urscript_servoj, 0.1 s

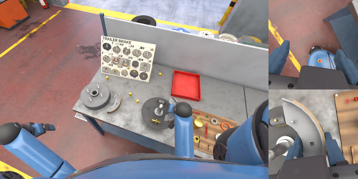R joints 13 -22 132 -7 -87 16, 363 -309 120, 35 -21 -91, -50 -87 0, 46. L joints 43 -6 130 6 -109 -20, 345 431 166, 26 10 -96, 34 -94 0, 94. Torso joints 806. Base. Camera 98 -11 848, 53 -9 -84, -17 -99 0
servoj([0.2278, -0.3794, 2.3010, -0.1211, -1.5216, 0.2764]) # right
rq_move(130) # right
servoj([0.7518, -0.1033, 2.2636, 0.1129, -1.8991, -0.3522]) # left
rq_move(0) # left
set_torso([0.806])
set_base([0.000, 0.000, 0.0000])

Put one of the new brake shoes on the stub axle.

servoj([0.1760, -0.3969, 2.3000, -0.1362, -1.5085, 0.3278]) # right
rq_move(174) # right
set_base([0.000, 0.000, -0.0001])
